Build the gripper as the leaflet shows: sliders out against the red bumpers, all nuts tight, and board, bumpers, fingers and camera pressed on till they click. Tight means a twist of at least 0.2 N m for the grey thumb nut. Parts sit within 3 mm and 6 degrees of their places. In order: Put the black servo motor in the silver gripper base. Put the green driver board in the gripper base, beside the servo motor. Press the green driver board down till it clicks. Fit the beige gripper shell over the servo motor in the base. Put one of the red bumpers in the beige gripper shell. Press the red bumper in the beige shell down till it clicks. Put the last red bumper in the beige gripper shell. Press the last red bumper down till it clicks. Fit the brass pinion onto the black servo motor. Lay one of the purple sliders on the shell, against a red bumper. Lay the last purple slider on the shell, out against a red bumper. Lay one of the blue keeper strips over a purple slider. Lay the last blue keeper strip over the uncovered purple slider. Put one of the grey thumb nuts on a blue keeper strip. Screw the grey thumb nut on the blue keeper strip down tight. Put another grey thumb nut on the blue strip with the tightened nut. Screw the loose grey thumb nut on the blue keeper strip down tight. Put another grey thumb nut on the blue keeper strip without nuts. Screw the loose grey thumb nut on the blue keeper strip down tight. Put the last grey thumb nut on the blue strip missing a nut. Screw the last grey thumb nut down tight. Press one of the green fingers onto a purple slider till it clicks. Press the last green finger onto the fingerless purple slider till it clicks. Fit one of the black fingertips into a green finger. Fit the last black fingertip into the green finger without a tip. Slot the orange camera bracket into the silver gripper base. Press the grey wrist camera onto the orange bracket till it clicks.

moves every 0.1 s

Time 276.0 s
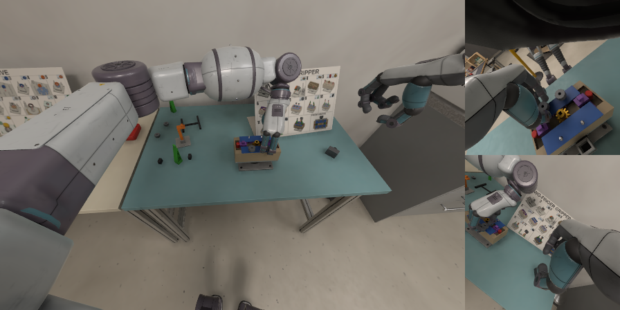C551 R595565338500600500473500596014t524534633i526582635m509554593e669531221 L532608350500600498502502600021t523463653i534422654m508423654e433550344 E511551

L498499500500447500500t500502500i500498500e446502491
L497498500500442499500e439498488
L498497499500443498500
L499498499500445498500t499500500i500499500m500498500e441493483
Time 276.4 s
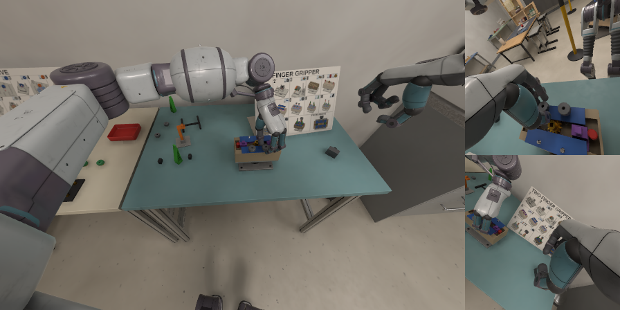C551 R595565337500600500473500596014t524534633i526582635m509554593e670531221 L532607351500600499433501574024t523465653i534420654m508421654e412549340 E511551

L500498499500450498500
L500499499500457498500t499500500m501498500e460484486
L500500498500462498500m501498500
L500499499501464498500
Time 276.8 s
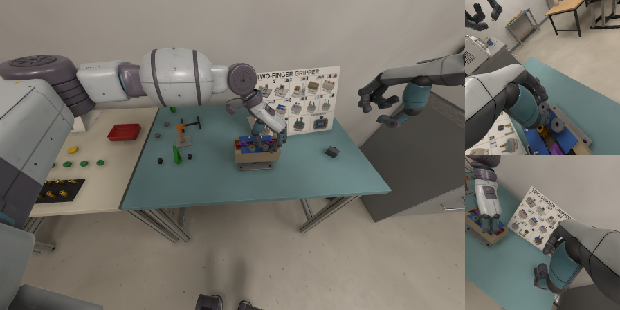C551 R595565338500600500473500596014t524534633i526582635m509554593e670531221 L531607350501600499402501520026t522465653i534419654m509419654e397543335 E511551

L500499499501465498500e482490492
L500499499501465499500i500499500e485509493
L500501498501466499500t499501500e492529494
L500501499501463500500e498545495
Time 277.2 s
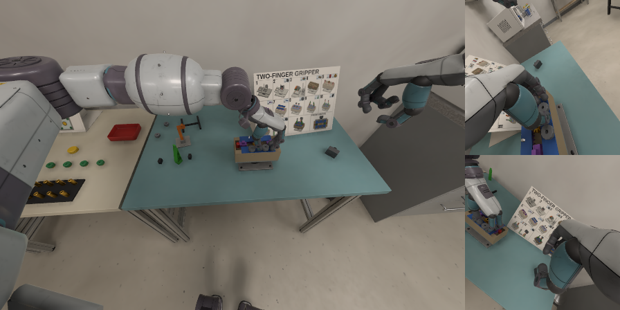C551 R595565338500600500473500596014t524534633i526582635m509554593e670531221 L531607350501600499404501472027t522465653i534418654m509418654e392546332 E511551

L501500500501459499500e508557496
L501500500501455499500e520556499
L501501500502451500500
L501499500502449501500
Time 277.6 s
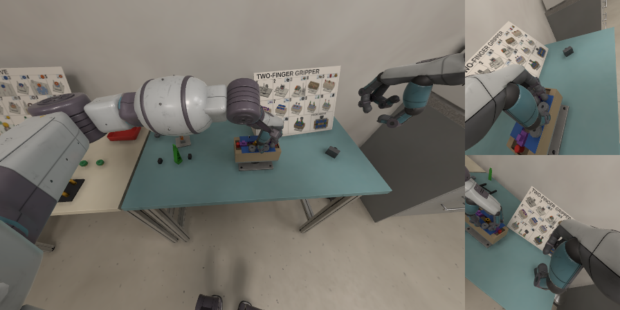C551 R595564337500600500473500596014t524534633i526582635m509554593e670531221 L531607350502600499437501423028t521466653i534418655m509418654e398565331 E511551

L502500499502462501500
hold
hold
L498499501501499501500
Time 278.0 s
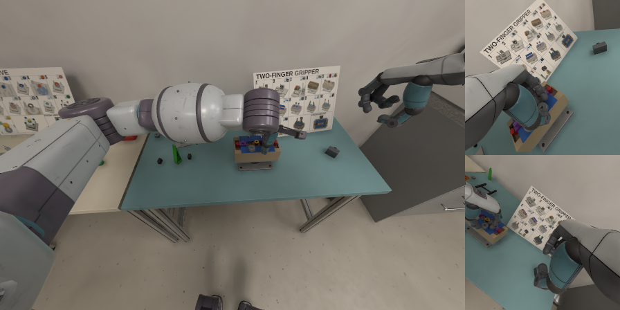C551 R595565337500600500473500596014t524534633i526582635m509554593e669531221 L532607349501600501466501406028t521466653i534418655m509418654e407568334 E511551

hold
L500500500
Lt500498500i500503500m500502500
L501501500500501500500t500496500i500505500m500504500
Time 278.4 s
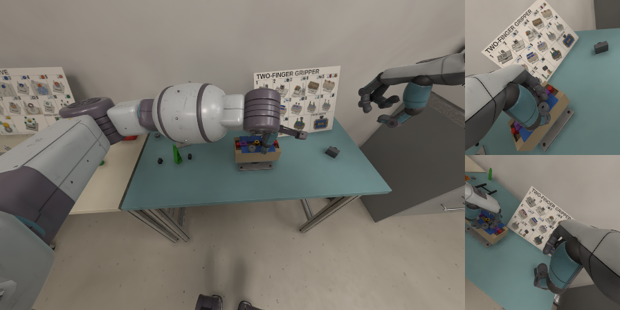C551 R595565337500600500473500596014t524534633i526582635m509554593e669531221 L531607350501600501466502406027t521466653i534419655m509419654e407568334 E511551

hold
L499500500500501500500t500500501i500505500m500504500
L499500500500509500500t500499500i500501500m500501500
L500501500499528500500t501489497i499505498m499505498e473490492
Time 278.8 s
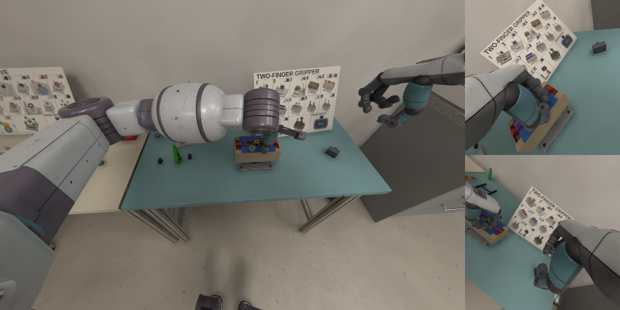C551 R595565337500600500473500596014t524534633i526582635m509554593e669531221 L532607350501600501462502408021t521464654i534424655m509422654e406568334 E511551

L499501500499544500500t502478493i498509497m499509496
L498500501500549500500t502475491i498510496m499511495e464482489
L499500501499548499500t501475492i498511497m500511496e472466495
L500500502499544499500t500477492i498512496e482451501
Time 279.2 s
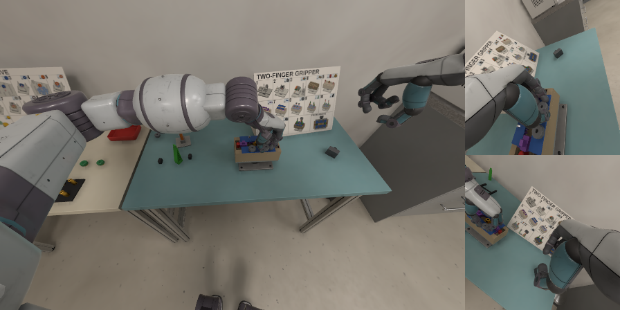C551 R595565337500600500473500596014t524534633i526582635m509554593e670531221 L532608349500600501415501448016t523460652i533425654m508423653e395560331 E511551

L500500502499539498500e492453503
L499500502498536498500e499470503
L500500502498535499500t500478493i499510497
L501500502499536499500
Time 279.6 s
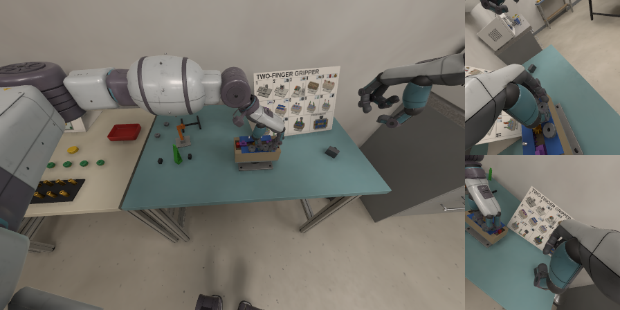C551 R595565338500600501473500596014t524534633i526582635m509554593e670531222 L531607350502600500400502497016t523461653i533426654m509424654e393547333 E511551

L501500502499537500500t499479493i498509497m499509496
L501500502499538500500t499480494
L501500502499543500500t499481494e535512513
L502500502499549500500t498482494i499509497m500508497
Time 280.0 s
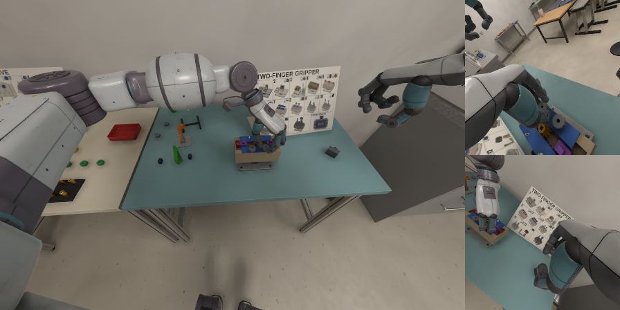C551 R595565337501600500473500596014t524534633i526582635m509554593e670531221 L531607350503600499413503549016t523461653i533425654m508424654e402552336 E511551

L503501502499554501500e555506517
L503501501500557501500
L503501501500559501500e565496514
L503501500500559501500
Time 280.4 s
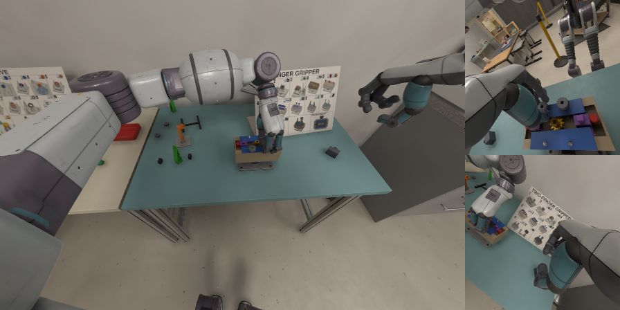C551 R595565337501600500473500596014t524534633i526582635m509554593e670531221 L531608350503600498472503596016t523461653i534426654m509423654e424554342 E511551

L503500500500544502500e548492507
L503501499500521502500
hold
L502500499500501501500
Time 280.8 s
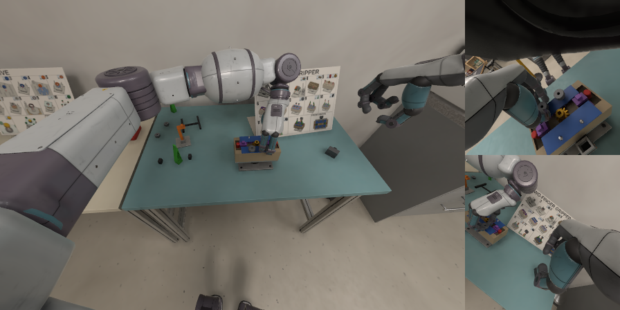C551 R595565338500600500473500596014t524534633i526582635m509554593e670531221 L532608350501600497510503599016t523461653i534426654m509424654e435553344 E511551

hold
Lt497482494
Lt498488497i498506498m500505498
L502501499500499500500t499497500i500501500m500501500
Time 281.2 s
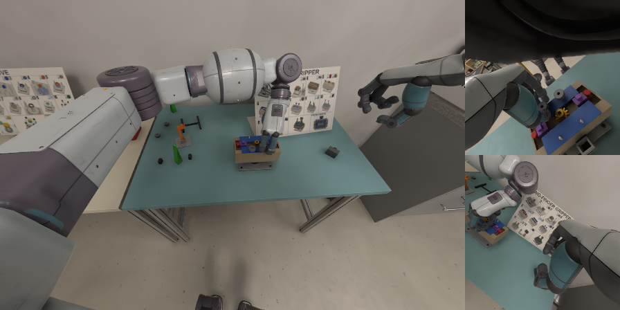C551 R595565338500600500473500596014t524534633i526582635m509554593e670531221 L532608350500600497510503599016t523461653i534425654m509423654e436553344 E511551

Lt500501500i500499500m500499500
L502501499500499500500
L502501499500493500500t500500499i500499500m500499500
L501500499500473500500t499500500i500499500m500499500e474502497
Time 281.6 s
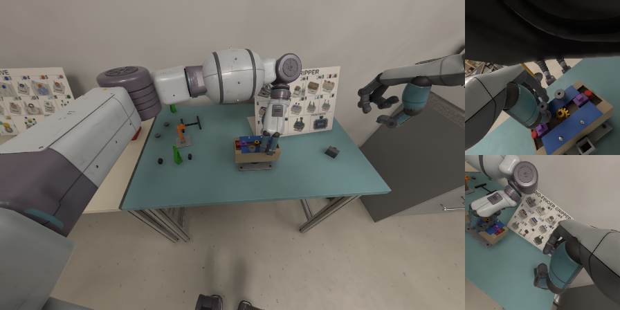C551 R595565338500600500473500596014t524534633i526582635m509554593e669531221 L532608350500600497506503600020t524463653i535423654m509422654e435553344 E511551

L500499500500454500500t499502500i500498500m500497500
L498498500500443499500m500498500e440503489
L498498499500442499500t500501499i499499499
L498497499500444498500e439495484
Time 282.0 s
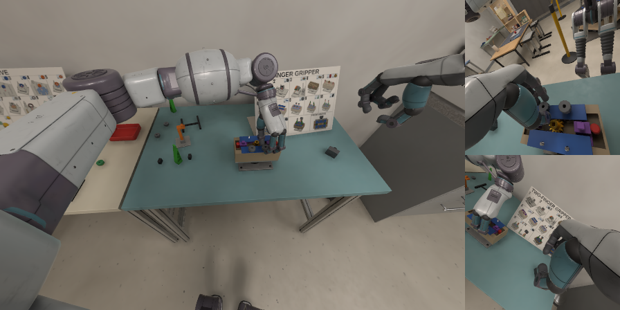C551 R595565338500600501473500596014t524534633i526582635m509554593e670531221 L532607350500600498440502580024t523465653i535422654m509420654e416553340 E511551

L499499499500447498500i500498500m500499500
L499499500501453498500t500499500
L500499499501459498500t499500501i500498501e466480488
L500499499501462498500e474472491
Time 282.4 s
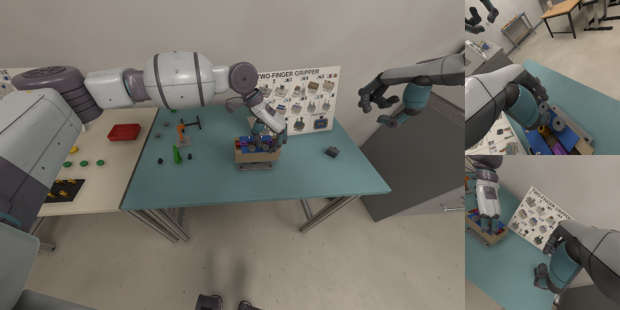C551 R595565337500600500473500596014t524534633i526582635m509554593e670531221 L532607350501600499403501526026t522465652i534420654m509419654e398548335 E511551

L500499499500464498500
L499501499500466499500e487478495
L499500499501468499500m500499500
L500499499501468500500e497488499
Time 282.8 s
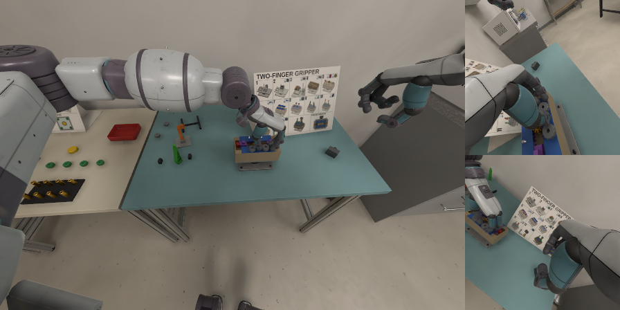C551 R595565338500600500473500596014t524534633i526582635m509554593e670531221 L532607350502600499402501478026t522466653i534419655m509419654e393538333 E511551

L500500499501466500500
L501500500501464500500
L501500500501463500500e515508507
L501500500501458500500
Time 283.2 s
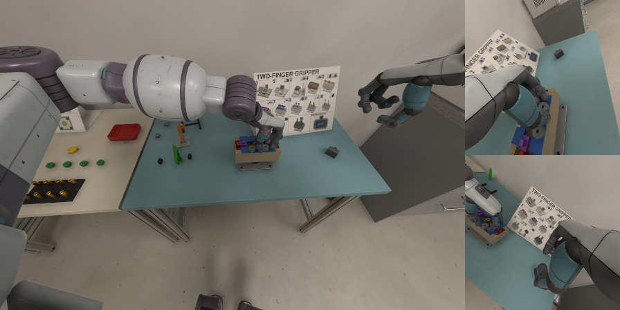C551 R595565337500600500473500596014t524534633i526582635m509554593e670531221 L531607350502600499424501435027t522466653i534419655m509418654e395540334 E511551

L501500500502453501500e537507515
L501501500502447501500
L502501499502444502500e562509519
L501502499502454502500
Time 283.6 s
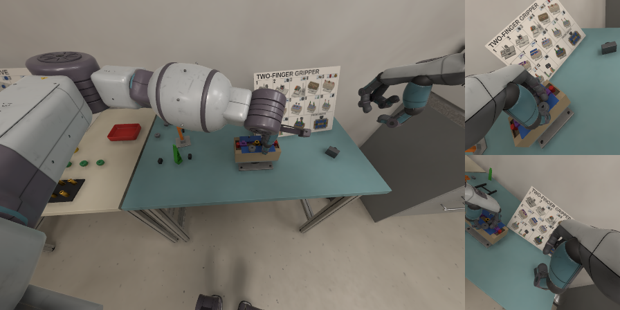C551 R595565337500600500473500596014t524534633i526582635m509554593e670531221 L532608350502600499484500401027t522466653i534419655m509418654e412544340 E511551

L501499500502475502500i500499500
hold
L499499500
hold
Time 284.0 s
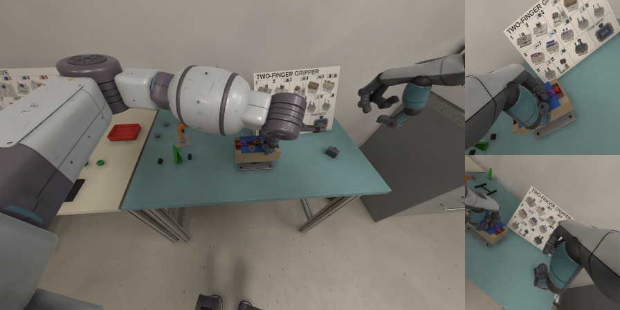C551 R595565338500600500473500596014t524534633i526582635m509554593e670531221 L532608350500600501506501400027t522466653i534418655m509418654e420546342 E511551

hold
hold
Lt500497500i500504500m500502500
Lt500495500i500506500m500504500
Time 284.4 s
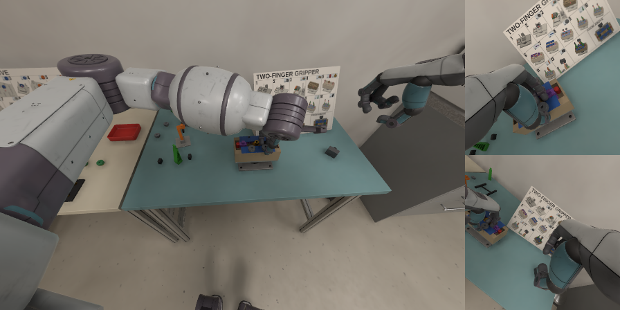C551 R595565338500600500473500596014t524534633i526582635m509554593e669531221 L532608350500600501506501400026t522465653i534419655m509418654e420546342 E511551

L499500500500501500500
L500500500500505500500t500501500i499505500m500504501
L500501501500523500500t499499500i499501500m500499500e474490495
L499501501499542500500t500490497i499505498m500503498
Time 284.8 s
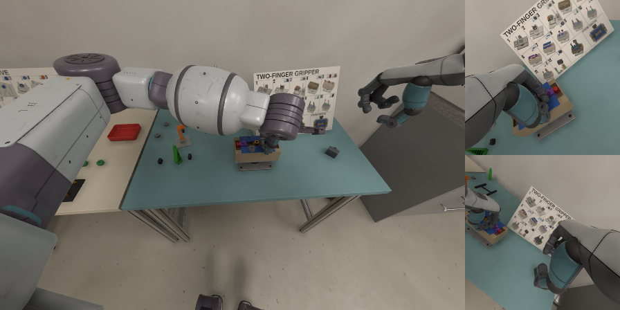C551 R595565337500600500473500596014t524534633i526582635m509554593e669531221 L532608350500600501494501400021t522464653i534424655m509422655e417544341 E511551

L497500501499552500500t501480494i499509497m500508496e443490483
L497499501499553499500t502476492i499511496m500510496
L498499502499549498500t501477492m500510496e457490483
L499499502499543498500m499510496e468481487
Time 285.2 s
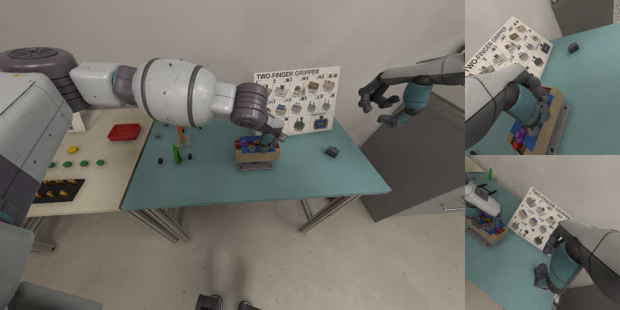C551 R595565337500600501473500596014t524534633i526582635m509554593e670531221 L532608350499600501430500428016t523460653i534426654m509423654e399540335 E511551

L499499502499538498500t500478493
L499500502498536498500t499479493e488484494
L500499503498534499500
L500499503499533499500
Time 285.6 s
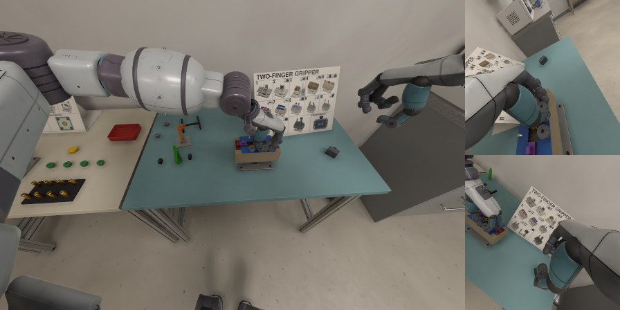C551 R595565338500600500473500596014t524534633i526582635m509554593e670531221 L531608350501600500404501472015t523460653i534426654m508423653e394533333 E511551

L500499503499532499500t499480494m500509497
L501499503499532499500e508507504
L501499503499532499500t499481494i498509497
L502499503499533499500m500508497e517516508
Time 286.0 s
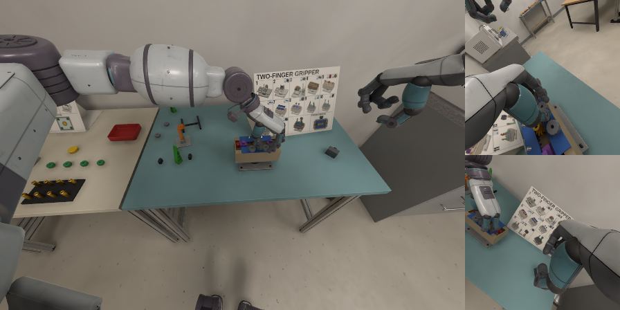C551 R595565338500600501473500596014t524534633i526582635m509554593e670531222 L531608350502600500401502516015t523460653i534426654m508423654e396536334 E511551

L502500503499535500500t498482494i498508497m500507497
L502500502499542500500
L503499502499548500500t498483495e545516515
L503500502499554501500
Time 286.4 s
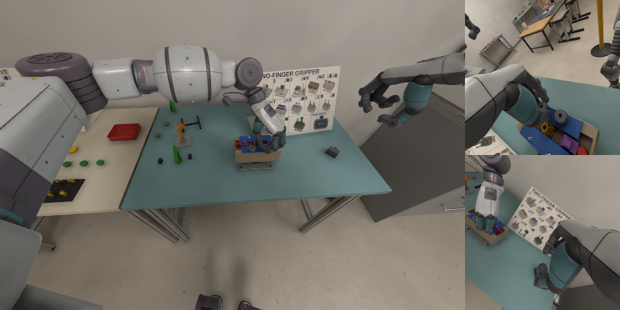C551 R595564337501600500473500596014t524534633i526582635m509554593e670531221 L531608350503600498425503566016t523460653i534426654m508423654e408544339 E511551

L504500502500558501500e563504516
L504500501500560501500e565500513
L504500500500557501500e563495510
L504499500500539502500
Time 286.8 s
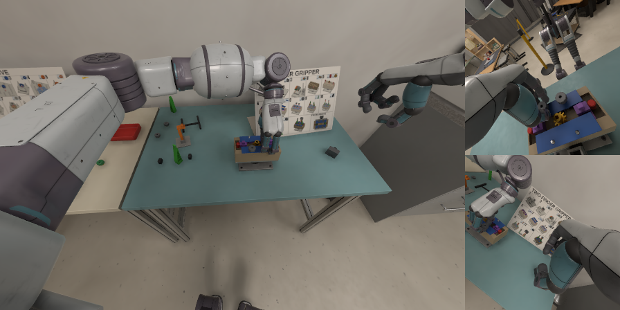C551 R595565338501600500473500596014t524534633i526582635m509554593e670531221 L531608351502600497495503600016t523460653i534426654m508423654e431545344 E511551

L503499499500517502500
hold
hold
L503500499
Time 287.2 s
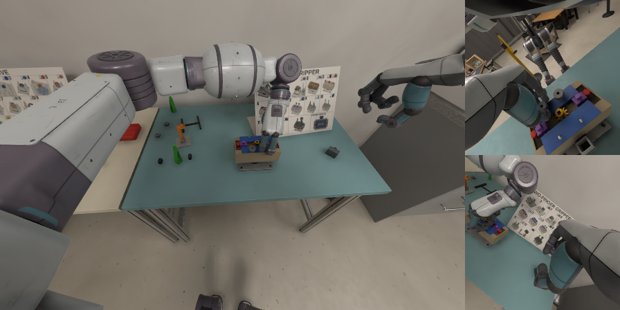C551 R595565338500600500473500596014t524534633i526582635m509554593e670531221 L532608351501600497510503599016t523460653i534426654m508423654e436545344 E511551

Lt498491498i499505499m500504499
Lt500499500i500501500m500501500
L502500499500499500500t500501500i500499500m500499500
L502500499
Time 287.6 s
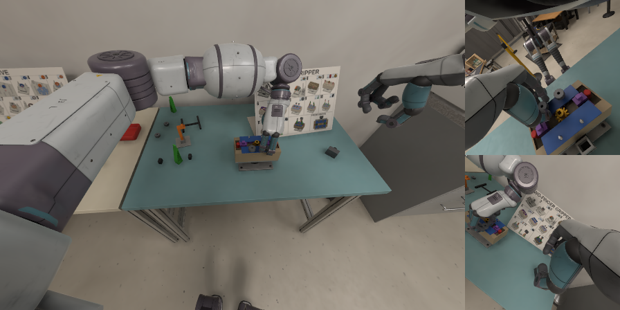C551 R595565338500600500473500596014t524534633i526582635m509554593e670531221 L532608351500600498509502600019t524462653i535424654m508422654e436545345 E511551

L502500499500489500500t499500500i500499500m500499500
L502499499500469500500t499501500i500499500m500499500e469503496
L500499499500451500500t499503500i499498500m500497500e451502493
L498498500500442499500t499502499i499498499m500498500e439499489
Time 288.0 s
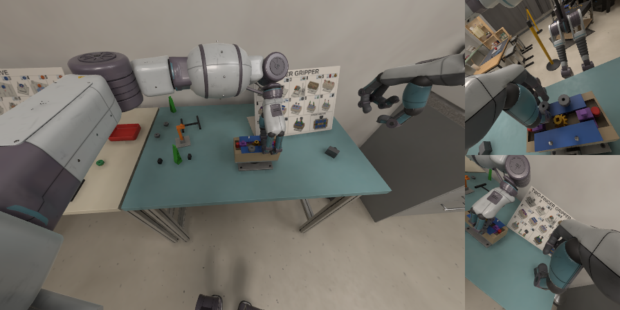C551 R595565337500600500473500596014t524534633i526582635m509554593e669531221 L532608350500600498463502593024t523465654i535422655m508420654e426545343 E511551

L498498500500442498500i499498499m500499500e438495486
L498498500500444498500i500499500m500501500
L499498499500448498500i500499500e450485484
L500499499500456498500m501500500
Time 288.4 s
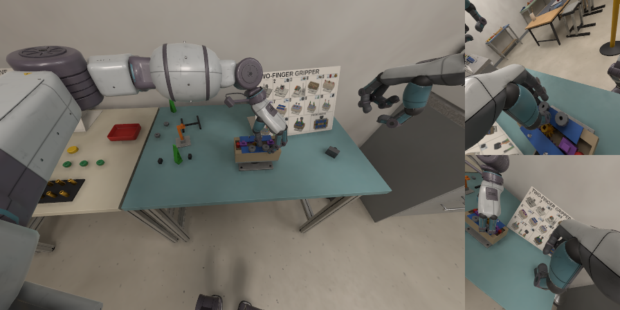C551 R595565337500600500473500596014t524534633i526582635m509554593e670531221 L532607351500600499409501542025t523465653i534420654m508420654e405541338 E511551

L500499499500462498500t499500500i500499500e472478489
L500500499500465498500m500499501
L499500499501467499500
L499500499501469499500m500499500
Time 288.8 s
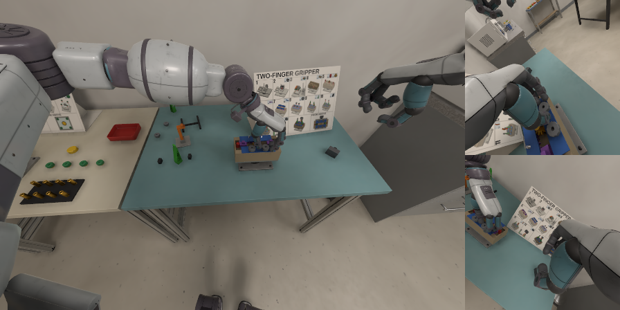C551 R595565337500600500473500596014t524534633i526582635m509554593e670531221 L532607350501600499400501496026t522465653i534419654m509419655e396531334 E511551

L500500498501470499500e492499496
L501500498501470499500e492521497
L501501499501466500500e496541499
L500500501501462500500e502552500
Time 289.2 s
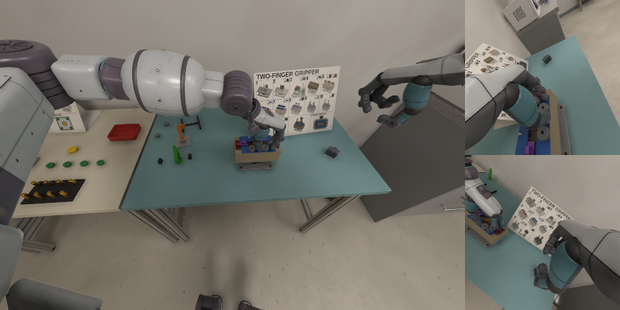C551 R595565338500600500473500596014t524534633i526582635m509554593e670531221 L532607350501600499412501453026t522465653i534419654m509418654e393537333 E511551

L500501500501459500500e510560501
L501500500502455500500
L501501500502451500500
L501501500502460501500
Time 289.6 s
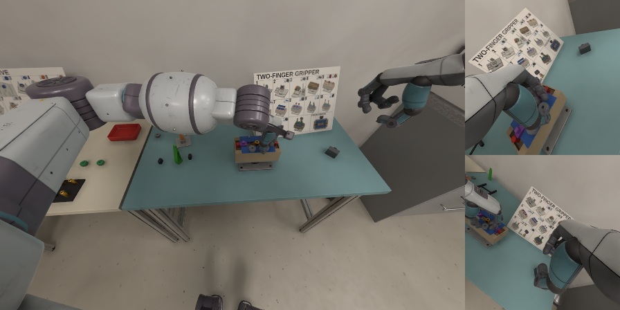C551 R595565338500600500473500596014t524534633i526582635m509554593e670531221 L532608350502600500456501410026t522465653i534419654m509419654e401555335 E511551

L501500500501478501500t499500500
hold
hold
L499500500501500501500
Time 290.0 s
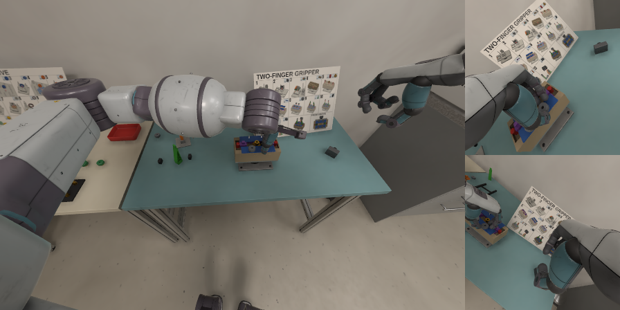C551 R595565338500600500473500596014t524534633i526582635m509554593e670531221 L532608350501600501466501406026t521466653i534419654m509419654e407557337 E511551

hold
Lm500501500
Lt500496500i499503500m500504500
L500501500500501500500
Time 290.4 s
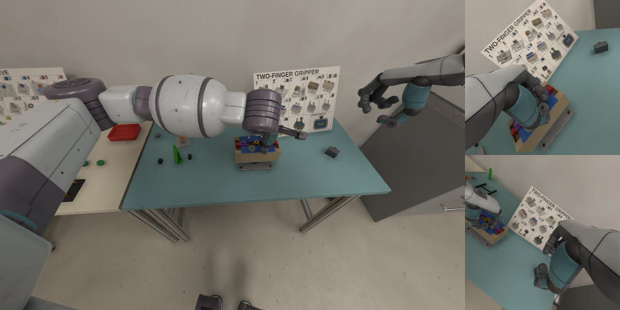C551 R595565338500600500473500596014t524534633i526582635m509554593e669531221 L532608350501600501466501406024t521465653i534420654m509421654e407557337 E511551

Lt500501500i500503500m500504500
L500500500500505500500i500503500m500504500
L500500500500521500500i500503500m500499500
L500501500499539500500i500503500m500499500e466489489
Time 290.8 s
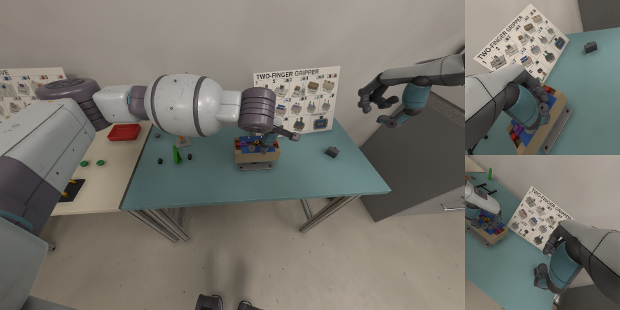C551 R595565338500600500473500596014t524534633i526582635m509554593e669531221 L532608350500600501449501414022t521466653i534424654m509423654e404556336 E511551

L499501500499547500500t501494499i500501500m500503499
L498500500499547499500t502484496i499504498m500508497e471468491
L499500500499544499500t503475493i498509497m499512496e483450496
L500500501499539499500t502477493i498511496m499512495e492451499
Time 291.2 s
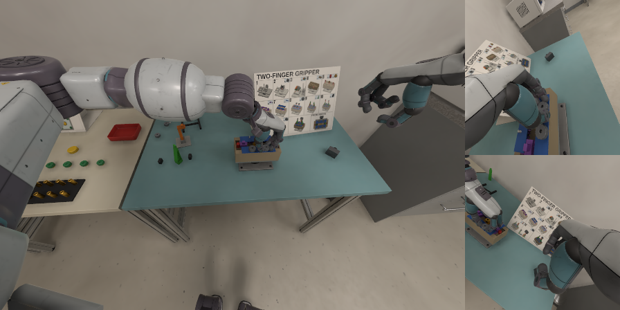C551 R595565338500600500473500596014t524534633i526582635m509554593e670531221 L532608350500600501408501461017t523461652i533424654m509424654e394544333 E511551

L500500501498534499500t501478493i498512496m499513495e500467501
L500500501498532499500t500477492i498512496
L500500501498533499500
L500499501499534499500
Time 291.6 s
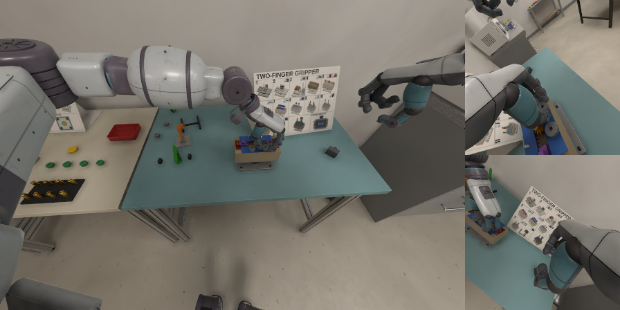C551 R595565337500600500473500596014t524534633i526582635m509554593e670531221 L531608350502600500400502506016t523461652i533425654m508425654e394537333 E511551

L501500501499535499500
L501500501499536500500t499479493e523518509
L501500501499542501500
L501500501499548501500t499480494i499511497m500511496e544513515
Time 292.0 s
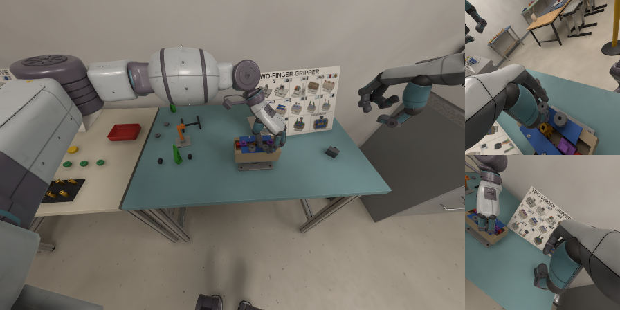C551 R595565338500600500473500596014t524534633i526582635m509554593e670531221 L531608350502600499417502556016t523461652i533425654m508425654e403544337 E511551

L502500501499553501500t499481494
L502500501499557501500e561504516
L502501501499559501500t498482494i498510496m499510495
L502501501500559501500t498483495i498509497e564496511
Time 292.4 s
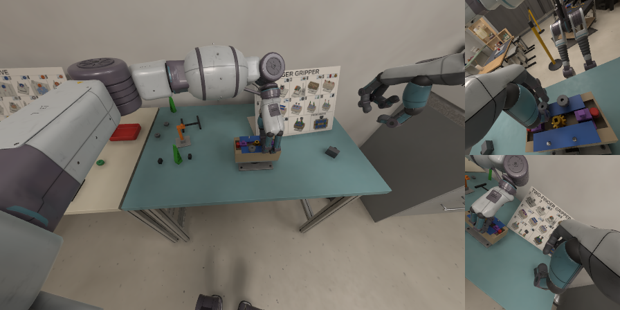C551 R595565338501600500473500596014t524534633i526582635m509554593e670531221 L532608350503600497481503598016t522461652i534425654m508425654e424548343 E511551

L502501500500544502500t498484495m500510496
L502500500t498483495m500510496
L501500500500505502500
hold
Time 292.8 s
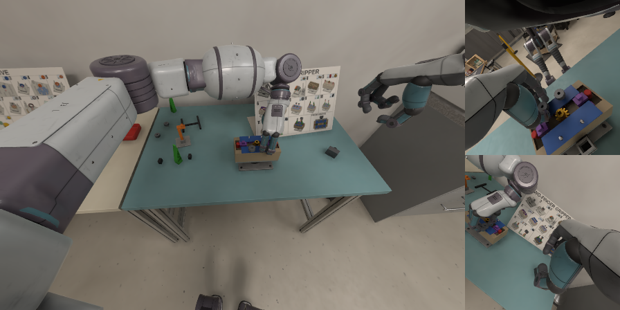C551 R595565338500600500473500596014t524534633i526582635m509554593e670531221 L532608350501600497510503599017t522462652i534425654m509425654e435547344 E511551

hold
Lt499489497i499506498m500507497
Lt500497499i500501499m500502499
L501501500500499500500t500501500i500499500m500499500
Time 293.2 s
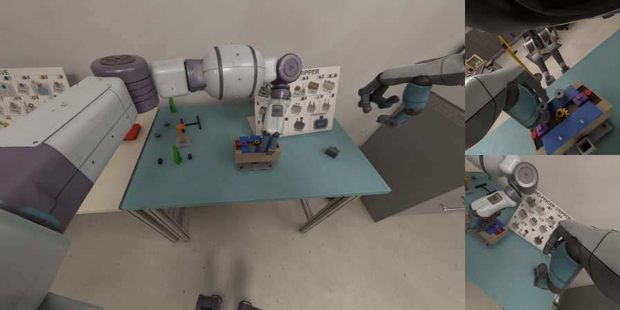C551 R595565338500600500473500596014t524534633i526582635m509554593e670531221 L532608350500600497510503599018t522462653i534424654m509424654e436547344 E511551

L501501500500495500500
L500500500501477500500t500501500i500499500m500499500e478501498
L500499500501457500500m500499500
L499498500500445499500t500502500i500498500m500497500e442501490
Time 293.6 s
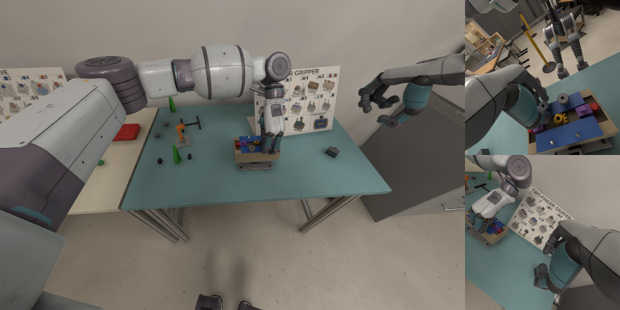C551 R595565337500600500473500596014t524534633i526582635m509554593e669531221 L532608350500600498471502596022t522464653i534422654m509422655e427547343 E511551

L498498500500442498500t500503500i499498500m500498500
L498498499500443498500e439492484
L498499499500446498500t500500499
L499498499500452498500t500498500i500499500m500499500e455483485
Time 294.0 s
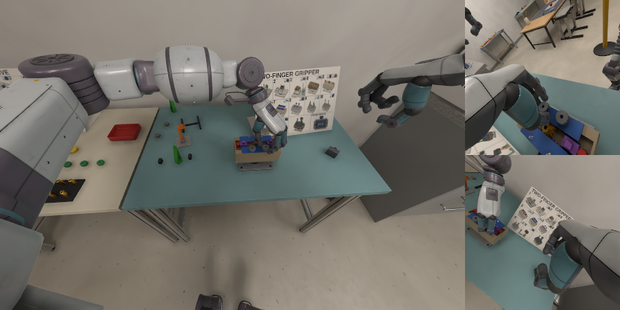C551 R595565338500600501473500596014t524534633i526582635m509554593e670531221 L532607351500600499412501548025t522466652i533420654m509421655e406544338 E511551

L499499499500459498500t500499500i500499500m500498500
L500500499501464498500t500500501i500499500
L500500499501465499500i500499500e482476492
L500500499501466499500
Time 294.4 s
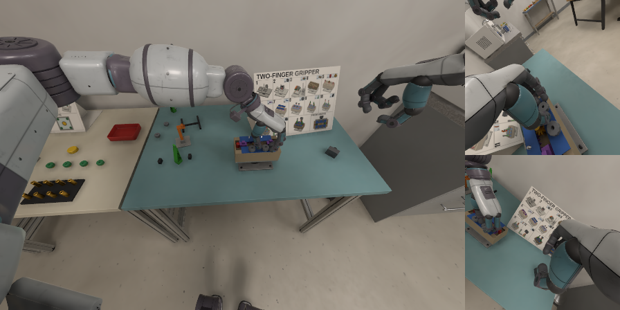C551 R595565338500600500473500596014t524534633i526582635m509554593e670531221 L532607350501600499400501499027t522466653i534419654m509419655e396536334 E511551

L500499499501468499500e489498495
L500500498501469499500e491523496
L500501499501466499500e495542497
L500500500501461500500e503552499
